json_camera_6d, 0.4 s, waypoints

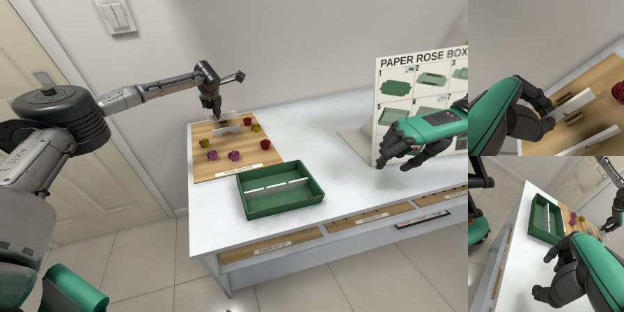R 370 23 389, -4 73 68, -100 -8 3, 25, tips 14 19 125, 15 75 125, 7 43 74, -10 40 66, -22 40 59. L -68 -170 694, 9 69 72, 22 69 -69, 2, tips 15 -38 124, 23 -55 125, 7 -55 125, -10 -41 57, -22 -41 51. Base. Head 23 29. Camera 1192, -10 -73 -67
{"right": {"position": [0.370, 0.023, 0.389], "rotation": [-0.076, 0.679, -0.730, -0.996, -0.083, 0.027], "gripper": 0.025, "thumb": [0.014, 0.019, 0.125], "index": [0.015, 0.075, 0.125], "middle": [0.007, 0.043, 0.074], "ring": [-0.010, 0.040, 0.066], "little": [-0.022, 0.040, 0.059]}, "left": {"position": [-0.068, -0.170, 0.694], "rotation": [0.971, -0.219, 0.094, 0.222, 0.687, -0.692], "gripper": 0.002, "thumb": [0.015, -0.038, 0.124], "index": [0.023, -0.055, 0.125], "middle": [0.007, -0.055, 0.125], "ring": [-0.010, -0.041, 0.057], "little": [-0.022, -0.041, 0.051]}, "base": [0.000, 0.000, 0.000], "head": [0.403, 0.510]}

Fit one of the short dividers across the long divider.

{"right": {"position": [0.370, 0.023, 0.389], "rotation": [-0.076, 0.679, -0.731, -0.996, -0.083, 0.027], "gripper": 0.025, "thumb": [0.015, 0.019, 0.125], "index": [0.015, 0.075, 0.125], "middle": [0.006, 0.043, 0.074], "ring": [-0.010, 0.041, 0.066], "little": [-0.022, 0.040, 0.059]}, "left": {"position": [-0.069, -0.176, 0.689], "rotation": [0.973, -0.212, 0.090, 0.213, 0.682, -0.699], "gripper": 0.001, "thumb": [0.015, -0.043, 0.122], "index": [0.023, -0.052, 0.124], "middle": [0.006, -0.052, 0.124], "ring": [-0.010, -0.042, 0.057], "little": [-0.022, -0.041, 0.052]}, "base": [0.000, 0.000, 0.000], "head": [0.403, 0.510]}
